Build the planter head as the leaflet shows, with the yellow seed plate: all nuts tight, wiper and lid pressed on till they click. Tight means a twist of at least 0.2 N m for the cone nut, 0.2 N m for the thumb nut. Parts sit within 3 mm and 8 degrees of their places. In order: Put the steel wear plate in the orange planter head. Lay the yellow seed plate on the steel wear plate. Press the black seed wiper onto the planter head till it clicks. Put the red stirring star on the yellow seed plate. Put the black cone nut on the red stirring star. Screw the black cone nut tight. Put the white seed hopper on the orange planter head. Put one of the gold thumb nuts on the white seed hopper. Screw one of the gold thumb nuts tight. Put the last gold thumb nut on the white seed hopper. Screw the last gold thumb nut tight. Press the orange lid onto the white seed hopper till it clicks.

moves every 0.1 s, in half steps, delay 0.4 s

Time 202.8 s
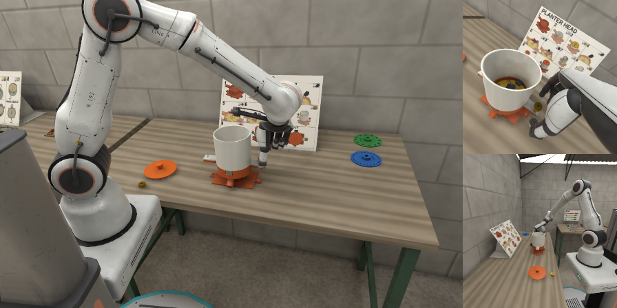C531 R515630458483598503517500599044t521522673i522612675m509561605r486557594l470556585e443509403

Rt501500500
R494498492t500500501
R487498472
R486498461
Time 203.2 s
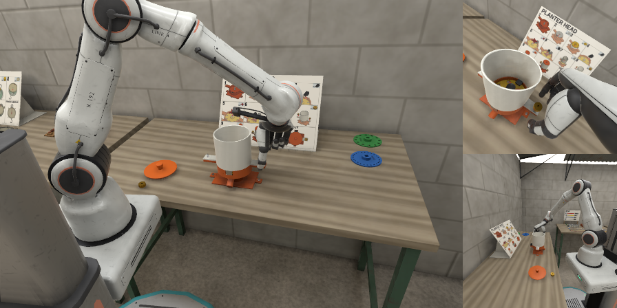C531 R515630458483598503517500599045t521521675i521612677m509561605r486557594l470556585e443509403

R495498466
R505498479500500500500
R514500486
R515500486i500495499
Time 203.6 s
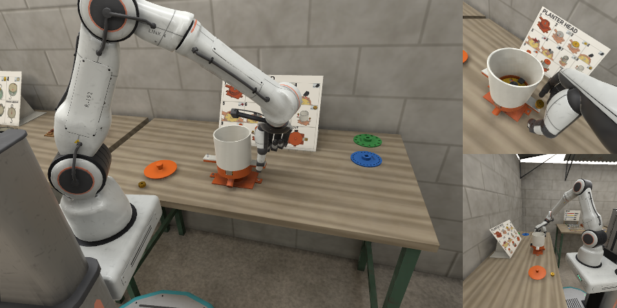C531 R514630454483598503517500599044t522521676i521612677m509561605r486557594l470556585e442509402

R512500483i500493499
R507498479t500500499i500491499
R500498477t499500499i500489499
R492500476i501487500
